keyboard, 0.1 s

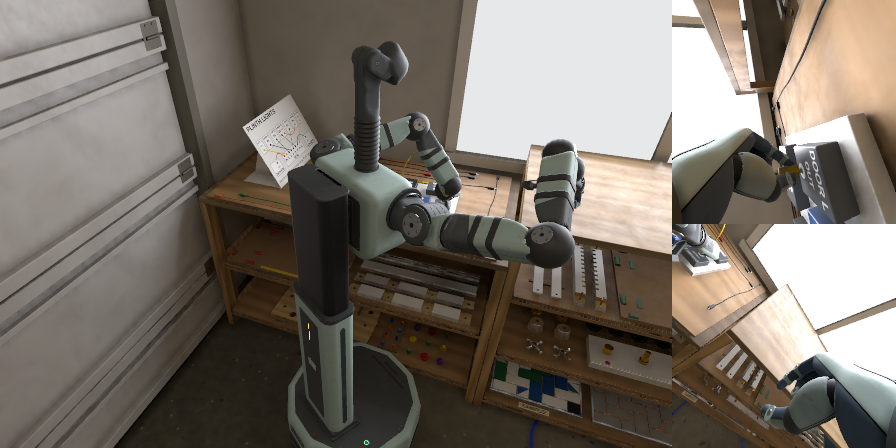R 583 672 953, 14 99 -10, 57 0 82, 14, tips 13 21 104, 13 58 105, 6 37 62, -9 34 55. L 392 921 1432, -27 73 62, -87 8 -48, 0, tips 7 -35 102, 14 -51 106, 6 -38 53, -9 -36 47. Base. Camera 996, -2 58 81, 100 3 0

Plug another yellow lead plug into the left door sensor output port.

L> thumb 0 3 2 index 0 -3 3 middle 0 0 1
